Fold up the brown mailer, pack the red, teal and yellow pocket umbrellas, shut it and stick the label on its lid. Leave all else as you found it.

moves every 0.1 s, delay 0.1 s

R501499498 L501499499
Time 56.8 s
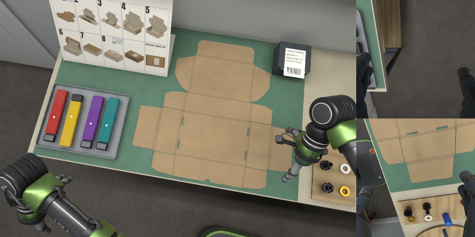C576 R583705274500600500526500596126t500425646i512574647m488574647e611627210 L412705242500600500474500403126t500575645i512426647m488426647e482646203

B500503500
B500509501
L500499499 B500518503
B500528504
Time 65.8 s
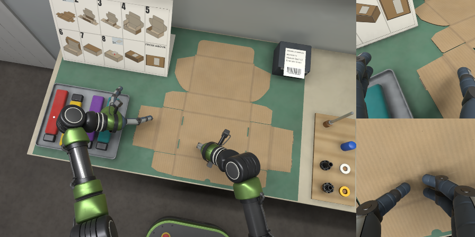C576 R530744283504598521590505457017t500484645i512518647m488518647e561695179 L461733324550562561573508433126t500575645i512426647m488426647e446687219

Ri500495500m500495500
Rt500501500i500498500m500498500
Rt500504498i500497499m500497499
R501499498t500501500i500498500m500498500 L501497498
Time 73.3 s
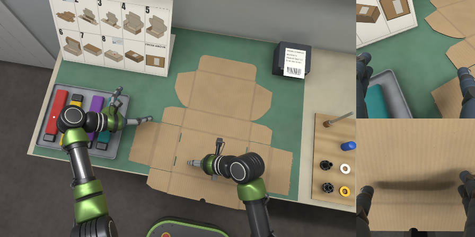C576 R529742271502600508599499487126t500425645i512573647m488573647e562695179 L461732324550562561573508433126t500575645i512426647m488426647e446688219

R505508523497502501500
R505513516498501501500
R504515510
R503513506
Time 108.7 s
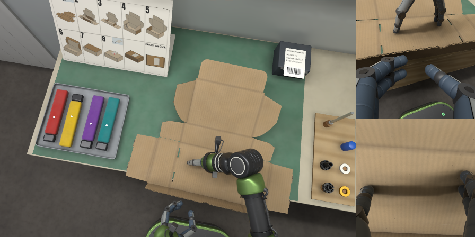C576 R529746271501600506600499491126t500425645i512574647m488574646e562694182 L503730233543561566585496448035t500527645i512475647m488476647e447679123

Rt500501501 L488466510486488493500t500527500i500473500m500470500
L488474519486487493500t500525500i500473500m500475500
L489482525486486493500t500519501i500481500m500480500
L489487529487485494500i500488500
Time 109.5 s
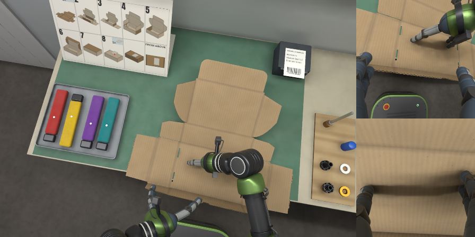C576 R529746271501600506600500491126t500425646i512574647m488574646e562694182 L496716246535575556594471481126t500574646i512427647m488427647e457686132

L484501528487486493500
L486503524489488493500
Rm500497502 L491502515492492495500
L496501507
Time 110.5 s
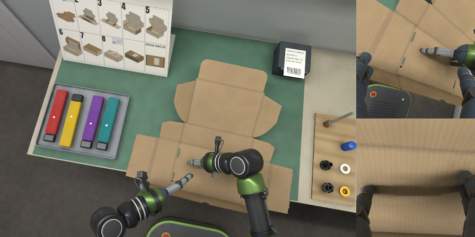C576 R529746271501600506600499491126t500425645i512574647m488574647e562694182 L490717258533581548591459506126t500575645i512426647m488426647e460692145

hold
L499500498
Rm500496501
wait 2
L501499501498498499500
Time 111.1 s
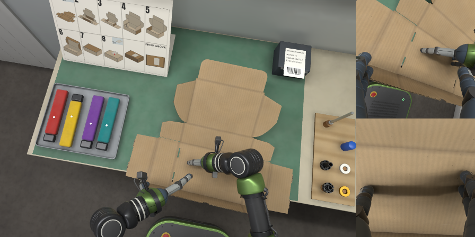C576 R529746271501600506600499491126t500425645i512574647m488574646e562694182 L490717257533581548591459505126t500575645i512426647m488426647e460692145

L501500504496497497500
L500500507493495495500
L500500509490494494500
L501500511488492492500
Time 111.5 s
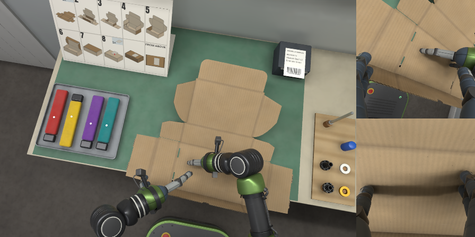C576 R529746271501600506600499491126t500425645i512574647m488574646e562694182 L490717259534583545589457511126t500575645i512426647m488426647e460692146

L501500513486491491500
L501500514485490490500
L500500514485490490500
Rt500502501 L499501515485490490500
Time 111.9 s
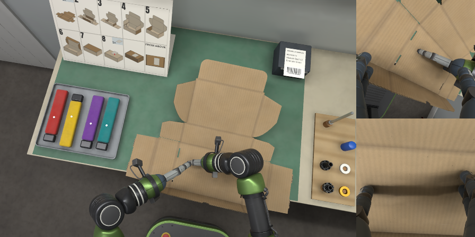C576 R529746271501600506600499491126t500425645i512574647m488574646e562694182 L491717263539585534583451528126t500575645i512426647m488426647e460695154

L497502516485490491500
L496504518485490491500
L495505519484490490500
L494505520485490490500
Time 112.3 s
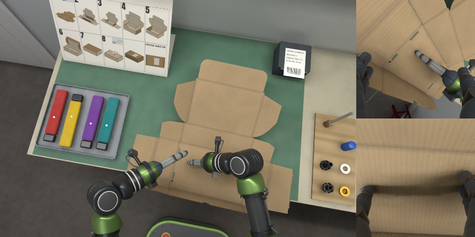C576 R529746271501600506600500491126t500425645i512574647m488574646e562694182 L490718269545586524573449546126t500575645i512426647m488426647e460697162

L494505520485490490500
L494505520485490490500
L494505520485490490500
L494505519485490490500
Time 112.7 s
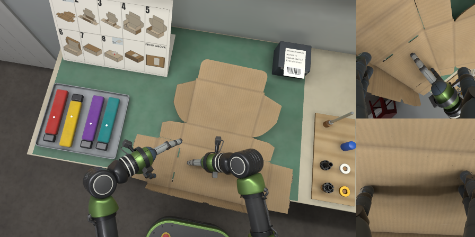C576 R529746271501600506600500491126t500425645i512574647m488574646e562694182 L488720275553584513560451563126t500575645i512426647m488426647e459698172

Rm500496502 L494505519485490491500
L495505520485490491500
L495505521485490491500
L496506522485490490500
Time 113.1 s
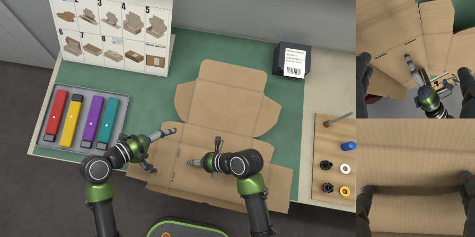C576 R529746271501600506600500491126t500425645i512574647m488574647e562694182 L486722282561579505547458578126t500575645i512426647m488426647e458698180

L497507523485490490500
L498508524485490490500
L498509523484490491500
L498510524485490491500
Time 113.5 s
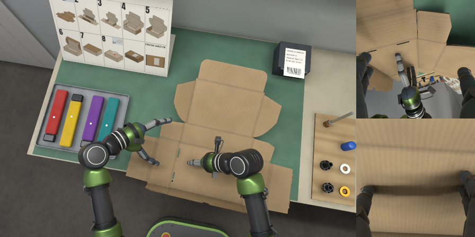C576 R529746271501600506600500491126t500425645i512574647m488574647e562694182 L486724290570572499533469589126t500575645i512426647m488426647e456697189

L499510524485490491500
L500510525485490490500
Rt500501501 L503512526485490491500
L514519524488492493500
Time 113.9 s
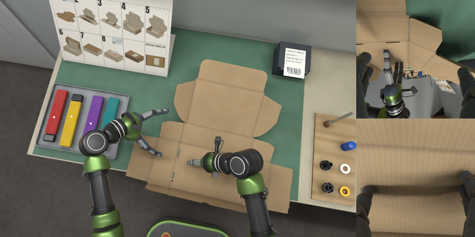C576 R529746271501600506600500491126t500425646i512574647m488574647e562694182 L486728299578563495520484597126t500575645i512426647m488426647e455696198

L526525521491494495500
L535525512495496497500
L537521503
L533515496
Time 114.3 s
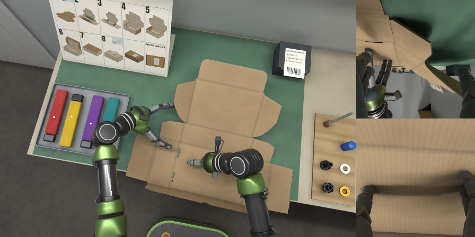C576 R529746271501600506600500491126t500425646i512574647m488574647e562694182 L494735305582557493513493599126t500575645i512426647m488426647e455694206

L526510493
Rt500501500 L516505495
Rm500496501
hold
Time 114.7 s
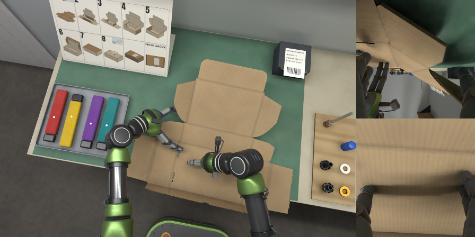C576 R529746271501600506600500491126t500425646i512574647m488574647e562694182 L502739303582557494512493599126t500575645i512426647m488426647e457695204

hold
R503497497t500502500
R505490497
R509479496
R513470496t500499500m500501500
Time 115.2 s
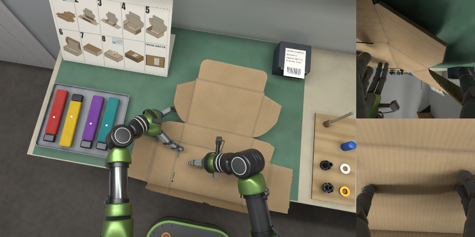C576 R530745271501600505600499491126t500426646i512574647m488571647e562695181 L502739304582557494512493599126t500575645i512426647m488426647e458695204

R524468495500502500500m500503499
R535471495500503500500 L501499498
R545478496500504500500 L504501498
R549482496500505500500 L507503497
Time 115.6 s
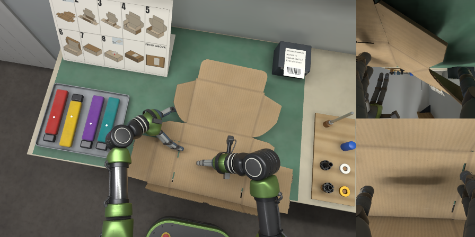C576 R538735269501600506599500489126t500425645i512574647m488573647e564695180 L502739303582557494512493599126t500575645i512426647m488426647e458695204

R550485496500505500500 L510505497
R549486495500505500500 L513506496
R549487494500505500500 L516507495
R548488494500505500500 L516507495
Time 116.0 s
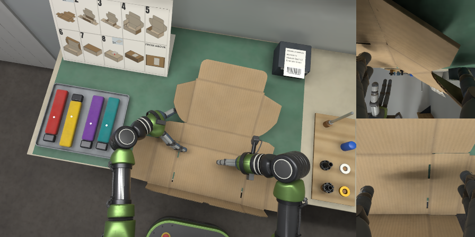C576 R555730268501600506599500483126t500425645i512574647m488573647e567695178 L506741303582557494512493599126t500575645i512426647m488426647e458695203

R549487494500505499500 L514507496
R548487495499505499500 L511505497501500500500
R548487497500505499500 L506502497503500500500
R548490498500506500500 L503498496506500499500
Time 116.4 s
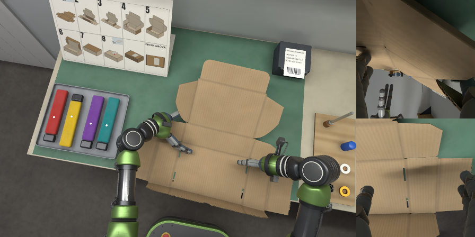C576 R571726266501600506597500478126t500425645i512574647m488573647e571695178 L510743302582557494512493599126t500575645i512426647m488426647e459695203

R549494501500507500500 L500494495510500499500
R550498504500507500500 L500492493513500498500
R551500508500508500500 L499491493515500498500
R551501509500508500500 L499491493516500498500
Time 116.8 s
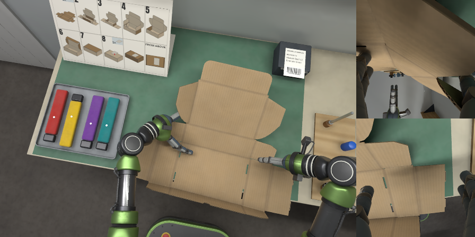C576 R588724267501600506595501470126t500425645i512574647m488573647e575694180 L511741300583556500512482598126t500575645i512426647m488426647e459696199

R547502508500507500500 L499492493516500498500t500499500
R542502507500506500500 L499492493516500498500
R534502505500505499500 L499494494514500498500
R526501503500505499500 L499495495512500498500
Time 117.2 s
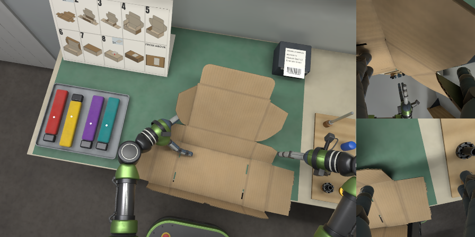C576 R604725270501600505593502462126t500425645i512574647m488573647e581692185 L510738299584553509511466593126t500574645i512426647m488426647e459697193

R516500502 L499497497t500501500
hold
R502500500
hold
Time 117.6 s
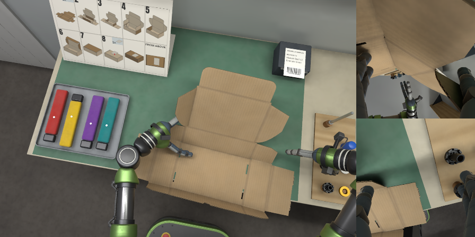C576 R609725270501600505591501459126t500425645i512574647m488573647e584691187 L510737298585551513511459591126t500575645i512426647m488426647e459697190

hold
hold
hold
R498499499
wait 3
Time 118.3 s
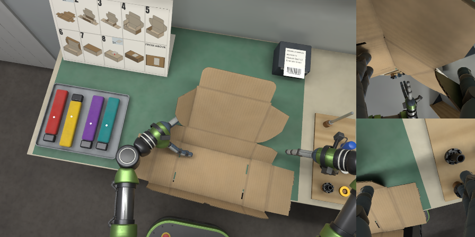C576 R609725270502600505591501459126t500425645i512574647m488573647e584691187 L510737298585551513511459591126t500575645i512426647m488426647e459697190

hold
L499499498505500500500
L499498496508500499500
L498496494512500499500
L498495492515500498500
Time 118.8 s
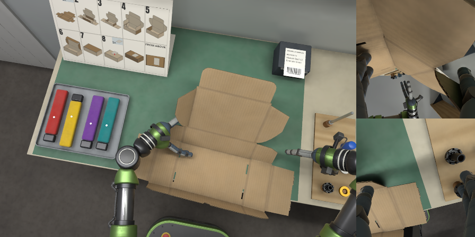C576 R609725270502600505591501459126t500425645i512574647m488573647e584691187 L510736297585550514510457590126t500575645i512426647m488426647e459697189

L498495491517500498500i500500499
L498495491517500498500
L498495491517500498500i500499499
L499495491516500498500
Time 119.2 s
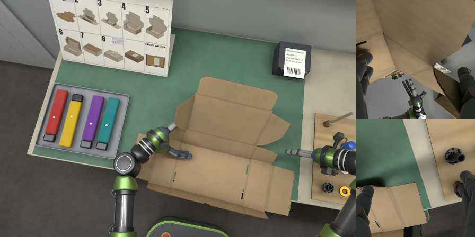C576 R609725270502600505591501459126t500425645i512574647m488573647e584691187 L510734295587545522509443582126t500575645i512428647m488426647e458698185

L499495492515500499500i500496499
L499496493513500499500
L499497494510500499500i500495499
L499499495508500499500
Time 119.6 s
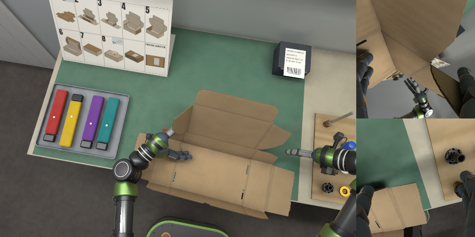C576 R609725270502600505591501459126t500425645i512574647m488573647e584691187 L509733293588539528507431572126t500575646i512429647m488426647e458698181

Li500494498
hold
Li500493497
R500500500 Li500492497
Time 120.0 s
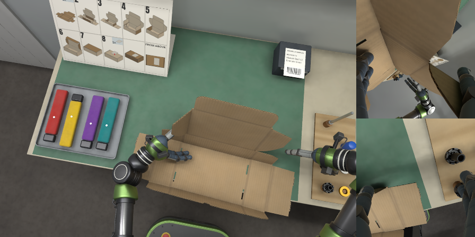C576 R609725270502600505591501459126t500425645i512574647m488573647e584691187 L509732292588536530506427568126t500575646i512429648m488426647e458698180

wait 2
R498503501500499500500 Li500491496
R495507502 Li500490496
R493513502499498500500 L500501499
R490518502498497501500 Li500490495
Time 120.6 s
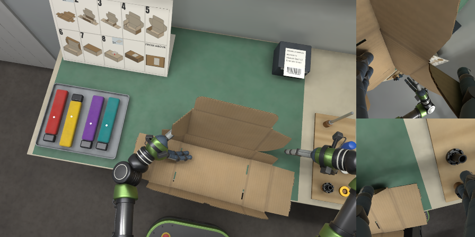C576 R608726271502600505591501460126t500425645i512574647m488573647e584691187 L509732292588536530506427568126t500575646i512429648m488426647e458698180

R487524504498496501500 Li500489495
R485528506498496501500
R484530506498496500500 Li500489495
R484528502497496500500 Li500488495
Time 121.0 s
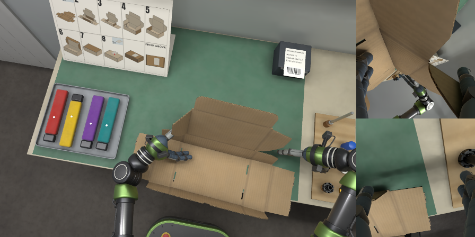C576 R605734272500600503593501463126t500425645i512574647m488573647e583691188 L509732292588536531506427568126t500575646i512428647m488426647e458698180

R485518492498496500500
R487507480500496500500
R487498471502497500500 Li500488494
R485494469505497499500 Li500487494
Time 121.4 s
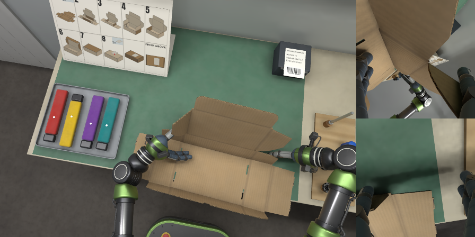C576 R600741271500600500595500467126t500425645i512574647m488573647e580692187 L509732292588536531506427568126t500575646i512428647m488426647e458698180

R481494471508498498500
R477494475510499497500
R471495480513499496500
R468496484515499496500
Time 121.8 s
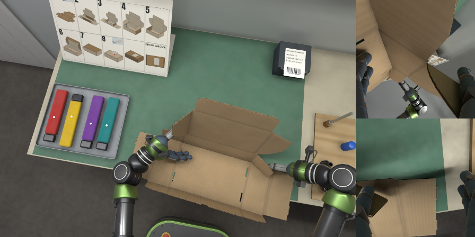C576 R594739262502600508595500470126t500425646i512574647m488573647e574696174 L509732292588536531506427568126t500575646i512426647m488426647e458698180

R466497491517500496500t500499500
R466497497518500496500
R469499503517500496500 Li500487494
R472500507515499496500t500498499
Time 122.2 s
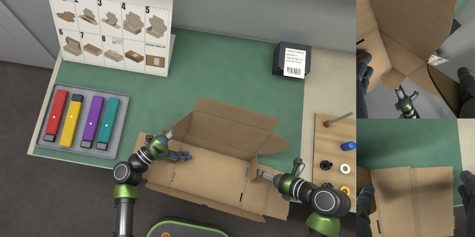C576 R583738259508596526595501470126t500426646i512574647m488573647e567698158 L509732292588536531506427568126t500575646i512426647m488426647e458698180

R478502508512499497500
R483502508509500498500t500497498
R490501505
R495500502503500500500
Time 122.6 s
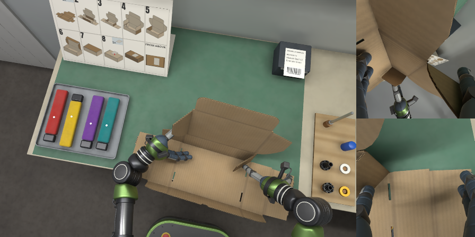C576 R575738262512591540596501470126t500426646i512574647m488573647e565698151 L509732292588536530506427568126t500575646i512426647m488426647e458698181

Rt500498499
hold
R500500500
Rt500499500
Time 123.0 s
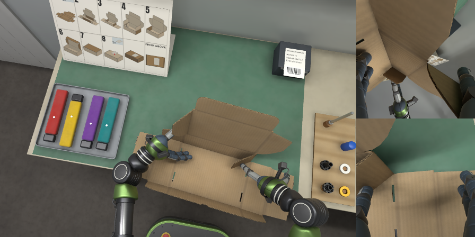C576 R574738262512590543596502471126t500424645i512574647m488573647e565698150 L509732292588536530506427568126t500575646i512426647m488426647e458698181

R498500501501500499500
R496501502503501498500
R493501502504501498500
R492502502505501497500
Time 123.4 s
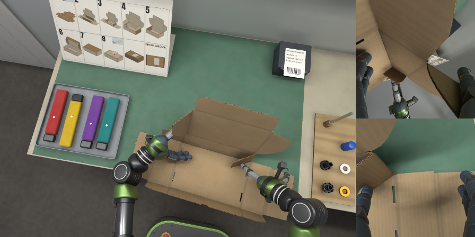C576 R574738263512589544596501470126t500424645i512574647m488573647e565698150 L509732292588536530506427568126t500575646i512426647m488426647e458698181

R493501501t500500501
R496501500503500498500t500501501 Li500487493
R498500500
R499500500501500500500
